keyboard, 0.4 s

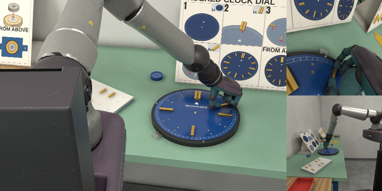R 231 797 1053, 0 100 0, 95 0 32, 13, tips 18 27 107, 19 66 108, 7 45 63, -10 43 56, -22 42 51. Base. Camera 812, -1 58 82, 100 2 0

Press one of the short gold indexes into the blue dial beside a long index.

> r6 s1 z4 thumb -1 -19 8 index -2 18 7
